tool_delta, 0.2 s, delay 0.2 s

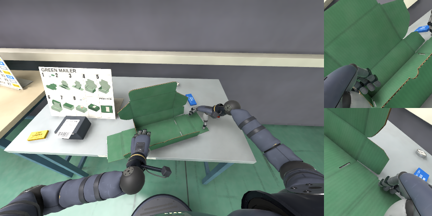R 213 606 446, -24 97 -10, -57 -6 82, 96, tips 17 -13 122, 21 106 124, 4 106 125, -13 107 121, -28 103 103. L -68 542 262, 1 90 43, -2 43 -90, 59, tips 15 -10 125, 21 -84 126, 4 -85 125, -13 -85 121, -28 -87 109. Base. Head -10 48. Camera 623, 0 74 67, 100 0 0

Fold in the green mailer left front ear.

R498495518502501500493t496505501i500500500m500491502l500501500 L444527496521504508500t500501500i500499500m500501500r500500500l500500500 B500500500 E500500
